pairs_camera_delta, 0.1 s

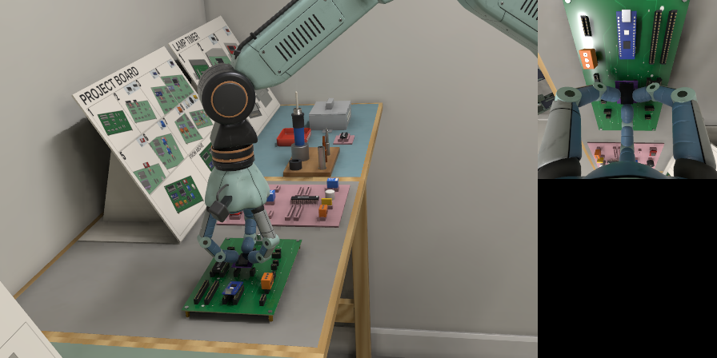R -36 118 1015, 9 93 35, -73 -17 66, 19, tips 0 -19 133, 15 9 133, -14 8 132. Camera 1354, -8 -93 -36

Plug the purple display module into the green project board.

position x=-1 y=+1 z=+0 rotation rx=+0.5 ry=-0.3 rz=+1.8 grip=-15 thumb thumb_x=+0 thumb_y=+4 thumb_z=-2 index index_x=-3 index_y=-6 index_z=-3 middle middle_x=+2 middle_y=-2 middle_z=-1
